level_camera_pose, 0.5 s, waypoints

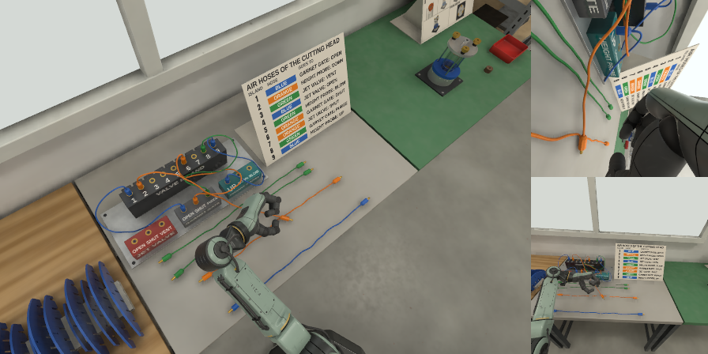R 104 867 335, 82 56 12, -8 -8 99, 12, tips 22 35 129, 24 78 130, 8 53 89, -13 49 80. Base. Camera 948, 7 88 47, 100 -7 0
R526717334582556512492492599012t500500500i500500500m500500500r500500500 B500500500

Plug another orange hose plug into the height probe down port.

R535729340582557505500492600012t500501501
